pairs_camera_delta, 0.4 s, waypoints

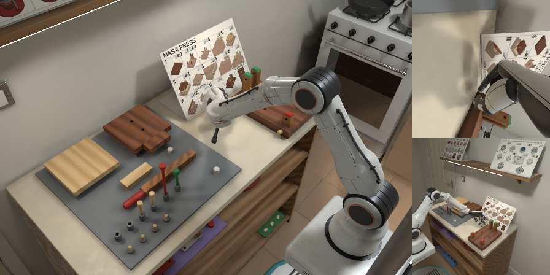R 91 -122 1596, 57 1 82, -74 -43 52, 10, tips 21 44 176, 22 89 178, 9 61 105, -14 57 94, -30 56 84. Base. Camera 1070, 1 -71 -71

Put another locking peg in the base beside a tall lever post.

position x=+5 y=-3 z=+4 grip=-8 thumb thumb_x=+0 thumb_y=+5 thumb_z=+0 index index_x=+1 index_y=-8 index_z=+0 middle middle_x=+0 middle_y=+0 middle_z=+0 ring ring_x=+0 ring_y=+0 ring_z=+0 little little_x=+0 little_y=+0 little_z=+0 | base forward=+0 left=+0 turn_left=+0.0
